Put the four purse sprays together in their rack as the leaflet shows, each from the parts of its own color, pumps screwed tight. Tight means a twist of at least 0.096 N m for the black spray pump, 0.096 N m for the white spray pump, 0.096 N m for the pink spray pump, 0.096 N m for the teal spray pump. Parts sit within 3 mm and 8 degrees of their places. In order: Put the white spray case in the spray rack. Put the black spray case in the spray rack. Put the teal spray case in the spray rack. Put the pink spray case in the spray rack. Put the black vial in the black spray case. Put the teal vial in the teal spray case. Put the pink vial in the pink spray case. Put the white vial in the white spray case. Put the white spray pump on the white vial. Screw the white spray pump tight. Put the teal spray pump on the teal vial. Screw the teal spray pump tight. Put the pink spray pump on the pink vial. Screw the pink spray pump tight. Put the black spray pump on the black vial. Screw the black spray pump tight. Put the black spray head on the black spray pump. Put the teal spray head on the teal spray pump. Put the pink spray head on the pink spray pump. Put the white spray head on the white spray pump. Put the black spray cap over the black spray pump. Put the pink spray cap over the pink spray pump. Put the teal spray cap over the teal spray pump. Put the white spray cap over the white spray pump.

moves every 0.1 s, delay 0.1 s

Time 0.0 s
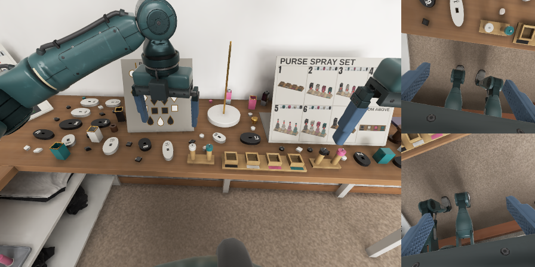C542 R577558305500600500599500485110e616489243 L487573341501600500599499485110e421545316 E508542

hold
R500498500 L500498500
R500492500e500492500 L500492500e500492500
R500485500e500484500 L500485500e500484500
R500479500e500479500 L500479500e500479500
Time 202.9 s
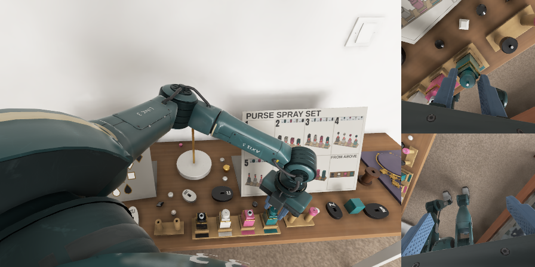C542 R607558252500600500574500432110e604489178 L559638317500600500575500433032e491564342 E542542

L500500499500446500500
L500500500500446499500
L499501500501446499500
L500500500501446500500
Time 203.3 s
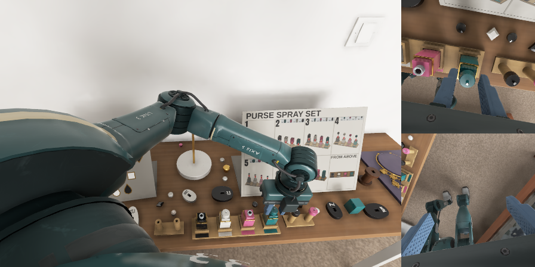C542 R607558252500600500574500432110e604489178 L559638317500600500600500509032e489567341 E542542

L501500499500446500500
L500500499500446500500
L500500500500446500500
L500500500501446500500
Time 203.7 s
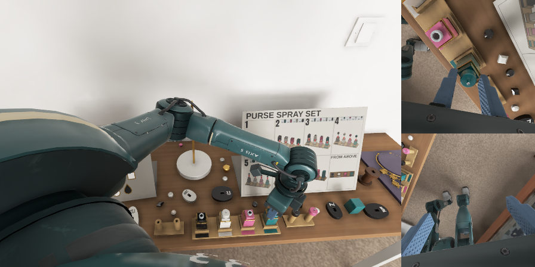C542 R607558252500600500574500432110e604489178 L558638316499600500562501579032e488572340 E542542

L500500500501446500500
L500500500501447499500
L500500500500446499500e497507497
L500500500500446500500
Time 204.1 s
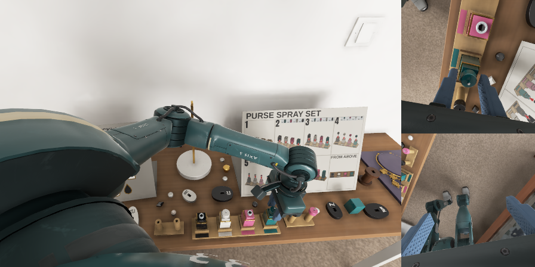C542 R607558252500600500574500432110e604489178 L558638317500600500475500597032e487577338 E542542

L501500500500446500500
L501501499500446500500
L500500500501446500500
L500500500501446500500
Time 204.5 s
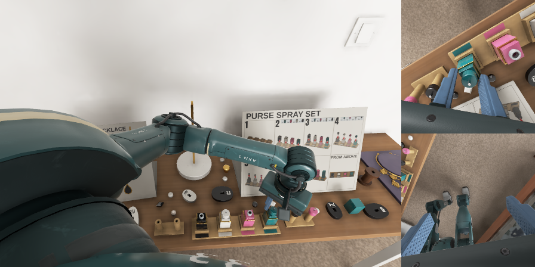C542 R607558252500600500574500432110e604489178 L559638317500600499412501547032e486581335 E542542

L500500500500457500500
L500500500500475500500
L500500500500489500500
L500500500500496500500
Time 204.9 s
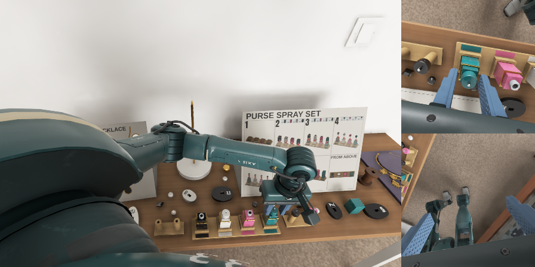C542 R607558252500600500574500432110e604489178 L559638317500600500400500498032e485584334 E542542

hold
hold
L500500500500500500468
hold
hold
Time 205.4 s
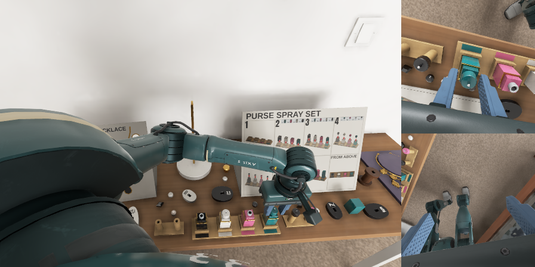C542 R607558252500600500574500432110e604489178 L559638317500600500400500494032e485584334 E542542

hold
hold
hold
L500500500500513500500
L500500500500535500500
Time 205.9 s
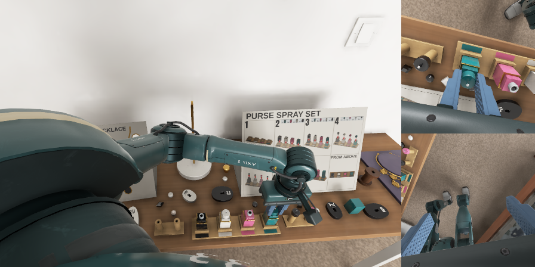C542 R607558252500600500574500432110e604489178 L559638317500600500400500496021e485584334 E542542

L500501500500549500500
L500501500500553500500
L500501500500555500500
L500501500500554500500
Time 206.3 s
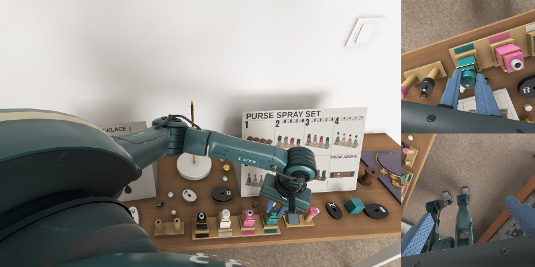C542 R607558252500600500574500432110e604489178 L559638317500600500417500555021e486580336 E542542

L500501500499554500500
L500501500499555500500
L500501500500554500500
L501501500500554500500
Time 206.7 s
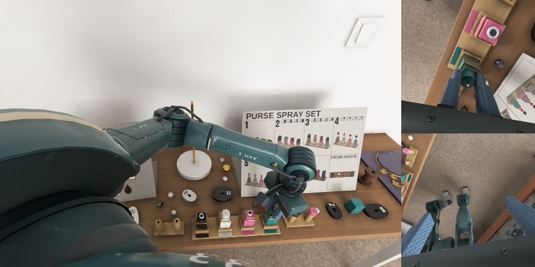C542 R607558252500600500574500432110e604489178 L558638317500600499494501600021e488574339 E542542

L501501500500555500500
L501501500500555500500
L500501500499554500500
L501501500499554500500
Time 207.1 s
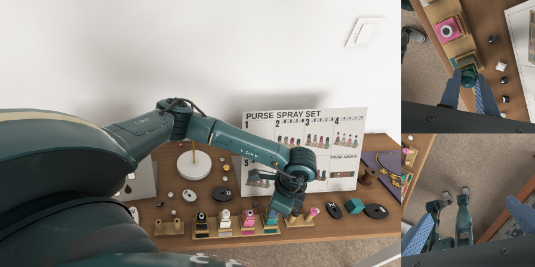C542 R607558252500600500574500432110e604489178 L558638317499600500561500579021e489571340 E542542

L501501500499555500500
L501501500500555500500
L500501500500554499500
L500501500499554500500
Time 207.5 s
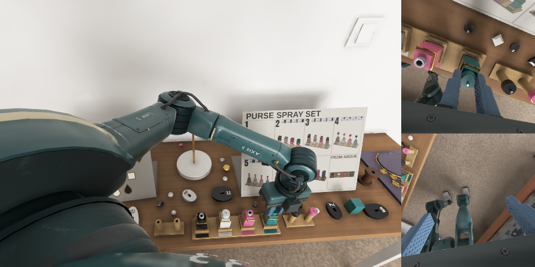C542 R607558252500600500574500432110e604489178 L559638317499600500600501509021e490567341 E542542

L500500500499555500500
L500500500500556500500
L500500500500543500500
L500500500500521501500
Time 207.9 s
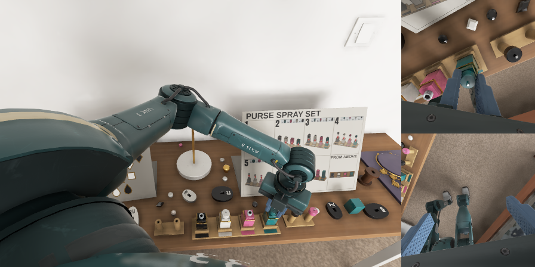C542 R607558252500600500574500432110e604489178 L558638317500600500575500434022e491563342 E542542

hold
hold
L500500500500501500516
hold
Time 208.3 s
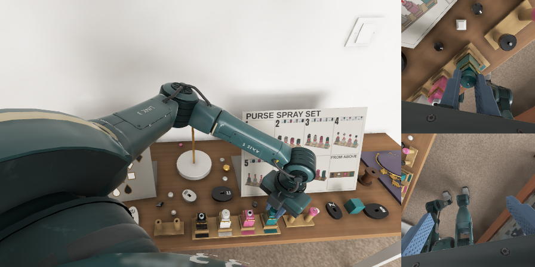C542 R607558252500600500574500432110e604489178 L558638317500600500562500421021e491563342 E542542

hold
hold
hold
hold
L500487500
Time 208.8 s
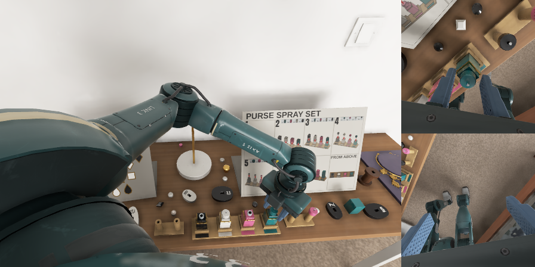C542 R607558252500600500574500432110e604489178 L558638317500600500561500421037e491562342 E542542

L502474500
L511468500
L521472499500502500500
L534483497501503499500
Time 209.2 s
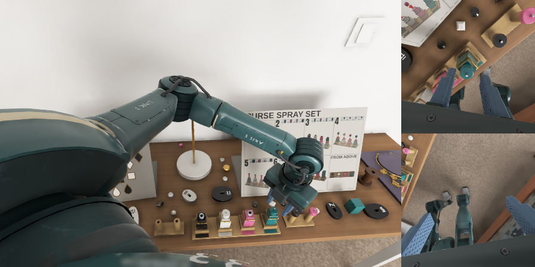C542 R607558252500600500574500432110e604489178 L562628316500600500561500420037e494557342 E542542

L542496497501503500500
L545507499500503500500
L543513502500503500500
L537516506500503499500
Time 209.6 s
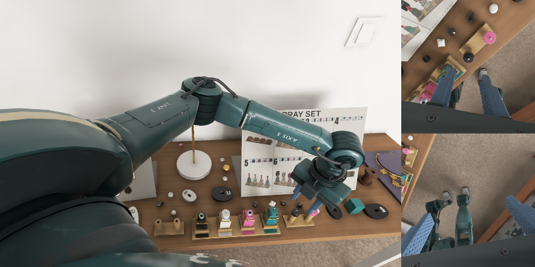C542 R607558252500600500574500432110e604489178 L577626316500600501557501418037e506557336 E542542

L530516507500503499500
L516510505
L506504502
hold
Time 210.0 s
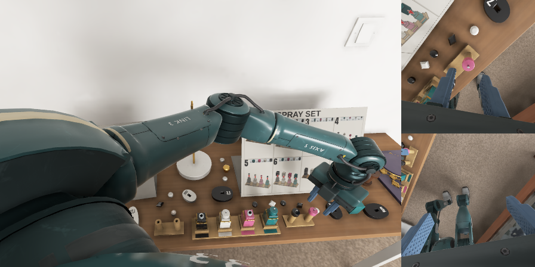C542 R607558252500600500574500432110e604489178 L589632317500600500554500416037e517561327 E542542

hold
hold
hold
L500519501
L500534502
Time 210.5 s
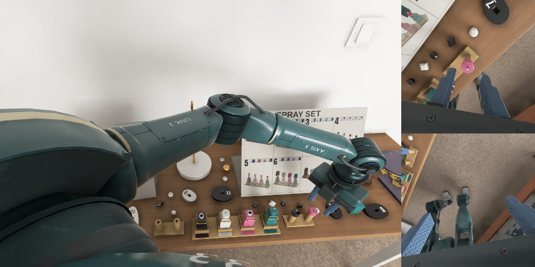C542 R607558252500600500574500432110e604489178 L590632318500600500554500416037e517561327 E542542

L501527502
L501512501
L500504500
hold
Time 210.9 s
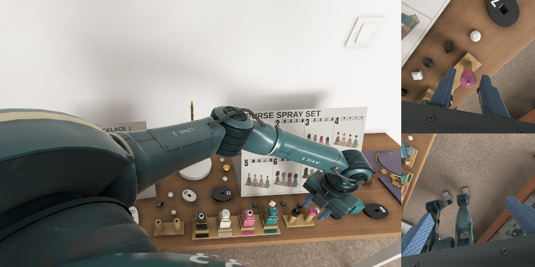C542 R607558252500600500574500432110e604489178 L590643318500600500554500416037e518566323 E542542

L500500500
L500500500500500501463
hold
L500500500500500500500
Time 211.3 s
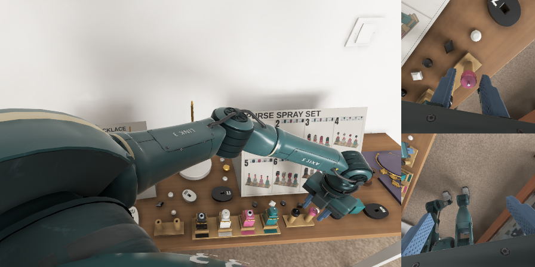C542 R607558252500600500574500432110e604489178 L590643318500600500554501416032e518566323 E542542

hold
hold
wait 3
L500486500
L500471500
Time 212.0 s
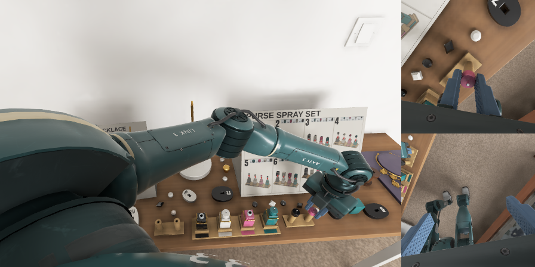C542 R607558252500600500574500432110e604489178 L590643318500600500554500416021e518565324 E542542

L498460500
L493457499
L481461499
L468471498
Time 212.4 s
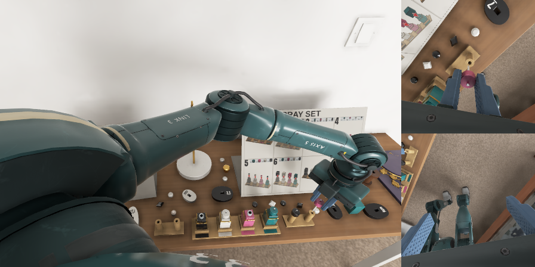C542 R607558252500600500574500432110e604489178 L589627318500600501554500416021e516558329 E542542

L459481498
L454488497
L452494496
L451497496
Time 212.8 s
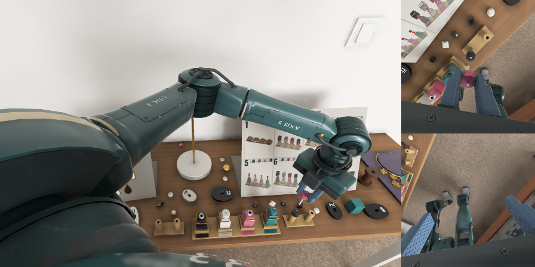C542 R607558252500600500574500432110e604489178 L572617317501600501554500416021e501553340 E542542

L451500497499499501500
L452502497
L456504497
L463505497
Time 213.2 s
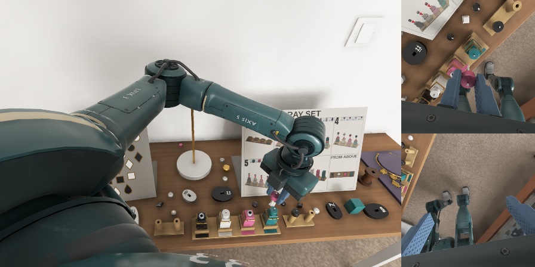C542 R607558252500600500574500432110e604489178 L551617316501600501555500416021e484552347 E542542

L479504498
hold
L499501500
hold
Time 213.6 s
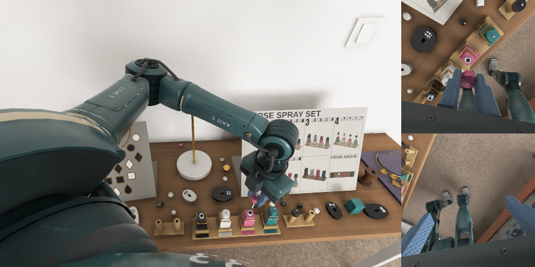C542 R607558252500600500574500432110e604489178 L541618315500600500555500416021e475552348 E542542

L500502500
L500509501
L500517502
L500516501
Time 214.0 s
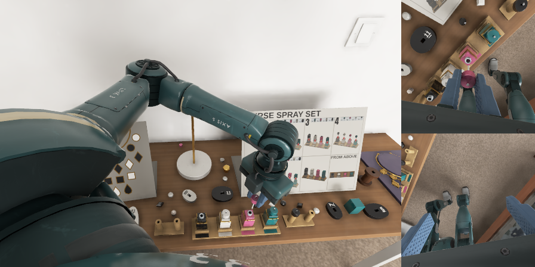C542 R607558252500600500574500432110e604489178 L541620316500600500555501416021e475553348 E542542

L500511500
L500508500
L500507500
L500506500
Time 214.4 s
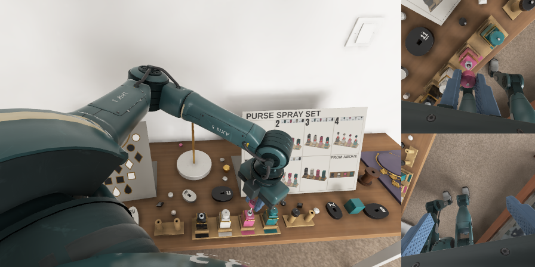C542 R607558252500600500574500432110e604489178 L541626316500600500555500416021e475556348 E542542

L500505500
L500503500
hold
hold
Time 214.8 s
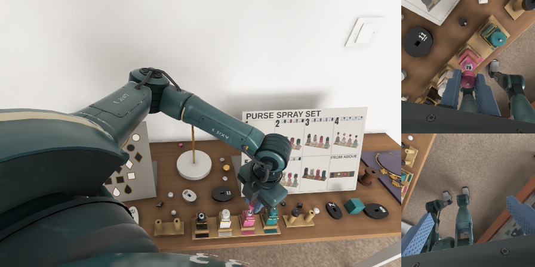C542 R607558252500600500574500432110e604489178 L541628316500600500555500416021e475557348 E542542

L500509500
L500517500
L500521499
L500520499
